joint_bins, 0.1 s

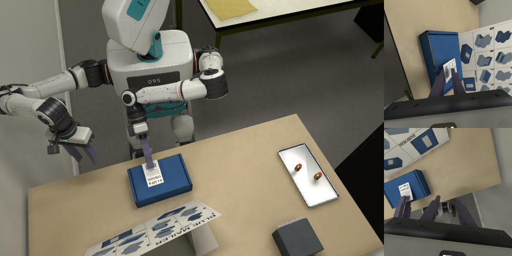R joints 116 57 -82 103 -69 109 -108, 413 -270 184, 6 7 -100, -35 -93 -9, 51. L joints 119 -6 -99 109 -104 93 33, 426 -62 96, 70 10 -71, 70 10 71, 20. Torso joints 204. Base. Camera 913 -9 1057, -54 12 -84, 19 98 2

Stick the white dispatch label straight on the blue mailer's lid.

128 128 128 128 128 128 128 101 126 131 124 122 125 124 121 15 128 128 128 128
